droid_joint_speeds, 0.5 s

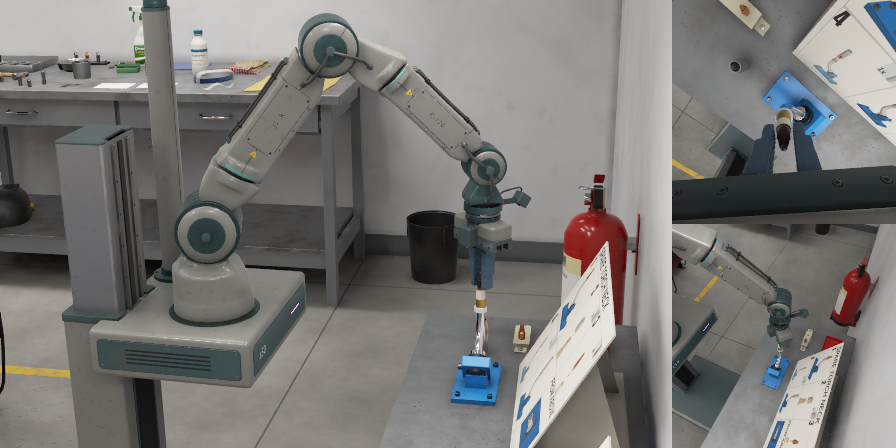R joints -17 30 3 106 -2 44 -26, 526 164 191, 0 1 -100, 73 -68 -1, 19. Torso joints 576. Base. Camera 743 -1686 918, -24 92 -31, 97 25 -3

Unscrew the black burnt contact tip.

[-0.37, 0.02, -0.47, 0.00, 0.33, 0.02, 1.73, 0.83, 0.000, 0.000, 0.000, 0.000]
